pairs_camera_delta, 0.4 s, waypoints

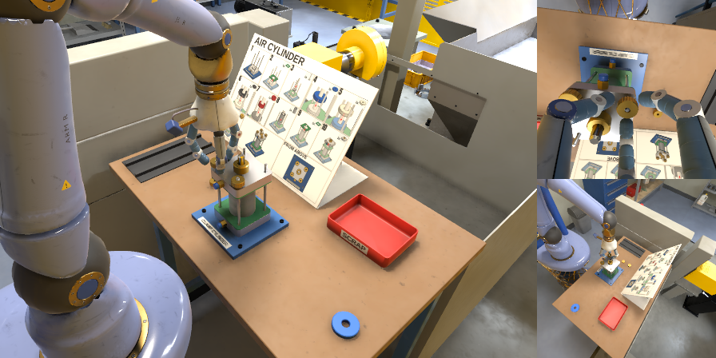R -103 -38 797, -3 77 63, -28 -61 74, 34, tips 0 -25 146, 22 12 146, -22 12 146. Base. Camera 646, 3 -77 -64

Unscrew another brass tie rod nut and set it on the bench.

position x=+0 y=+1 z=+0 rotation rx=-0.6 ry=+16.2 rz=+13.3 grip=+1 thumb thumb_x=+0 thumb_y=-1 thumb_z=+1 index index_x=+0 index_y=+0 index_z=+0 middle middle_x=+0 middle_y=+0 middle_z=+0 | base forward=+0 left=+0 turn_left=+0.0
